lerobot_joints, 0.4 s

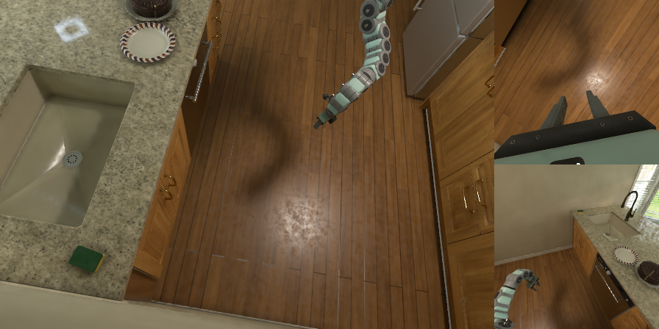R joints 38 4 -27 21 -63 -34 -82, 524 -128 642, -11 -11 -99, -72 69 0, 46. Torso joints 308. Base. Camera 1511 -493 2074, -42 1 -91, -15 99 8
{"j1.pos": 38.4, "j2.pos": 4.3, "j3.pos": -27.2, "j4.pos": 21.2, "j5.pos": -62.6, "j6.pos": -33.8, "j7.pos": -81.9, "grip.pos": 41, "t1.pos": 308.4, "forward.pos": 0.0, "left.pos": 0.0, "turn_left.pos": 0.0}

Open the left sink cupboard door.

{"j1.pos": 37.8, "j2.pos": 3.7, "j3.pos": -21.9, "j4.pos": 22.2, "j5.pos": -60.2, "j6.pos": -32.3, "j7.pos": -100.8, "grip.pos": 41, "t1.pos": 308.4, "forward.pos": 0.0, "left.pos": 0.0, "turn_left.pos": 0.0}
